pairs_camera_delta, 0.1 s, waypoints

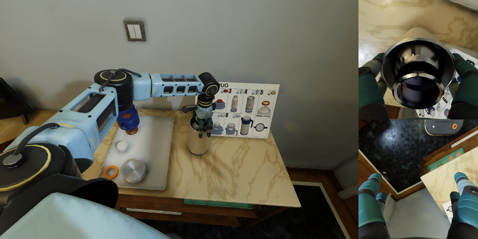R 426 204 242, 0 67 74, -83 -42 37, 112, tips 19 -66 131, 19 66 131, -19 66 131, -19 -66 131. L 100 25 716, 0 67 74, -19 -73 66, 98, tips 19 58 132, 19 -56 132, -19 -58 132, -19 56 132. Base. Head 34 48. Camera 735, 0 -67 -74

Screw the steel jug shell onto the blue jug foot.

R: position x=+1 y=+0 z=+0 | L: position x=-1 y=+4 z=+4 rotation rx=+0.0 ry=+4.9 rz=+5.5 grip=-15 thumb thumb_x=-1 thumb_y=-28 thumb_z=+2 index index_x=+1 index_y=+45 index_z=-2 middle middle_x=+1 middle_y=+44 middle_z=-1 ring ring_x=+1 ring_y=-43 ring_z=-1 | base forward=+0 left=+0 turn_left=+0.0 | head pan=-0.3 tilt=+0.1
